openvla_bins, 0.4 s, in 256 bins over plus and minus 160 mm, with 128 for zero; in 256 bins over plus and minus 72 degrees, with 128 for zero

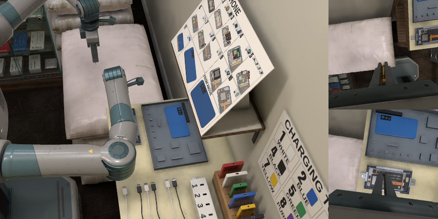R -143 38 1473, 13 59 80, 20 77 -60, 7. L -293 -220 1523, -5 62 79, 22 77 -59, 10. Base. Camera 1219, 5 -62 -79

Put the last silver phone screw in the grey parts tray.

128 128 128 129 128 128 22 128 128 128 128 128 128 0 128 128 128
